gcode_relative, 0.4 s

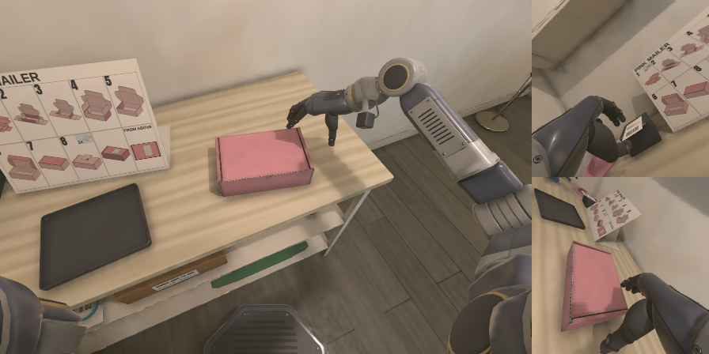R 555 -114 142, 6 13 -99, 43 89 14, 96, tips 15 -12 123, 21 105 124, 4 106 126, -12 107 122, -28 104 103. L 305 730 128, 70 26 -67, -62 -23 -75, 33, tips 15 -23 124, 23 -71 125, 6 -71 125, -10 -40 66, -21 -39 59. Base. Head 0 55. Camera 104 1 594, 57 0 -82, 0 -100 0

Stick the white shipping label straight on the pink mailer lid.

T1 G91 G1 X-0.1 Y0.3 Z-0.3
T2 G91 G1 X29.9 Y28.1 Z-43.3 A2.1 B-5.6 C1.3 S33.3
